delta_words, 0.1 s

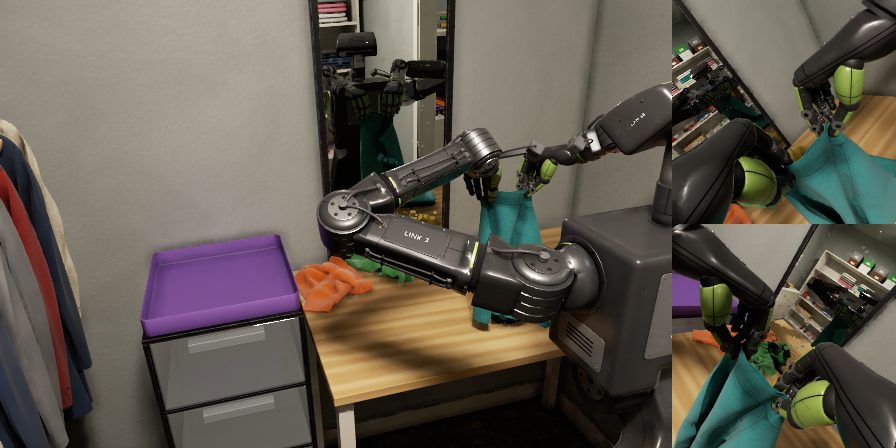R 407 419 1098, -29 94 16, -59 -31 75, 0, tips 15 41 124, 22 55 126, 3 53 126, -13 47 122, -28 49 110. L 324 417 1076, 20 94 27, -19 31 -93, 0, tips 15 -41 124, 21 -55 126, 4 -55 125, -12 -49 122, -27 -51 109. Base. Camera 1580, -2 40 92, 100 6 0

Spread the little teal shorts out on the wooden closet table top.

R up 1 near 1 tipaway 0t500509497i499492497m500497499r500501500l500501500 L left 1 up 1 tipaway 0t501494498i499506498m500501500r500500500l500500500 B500500500
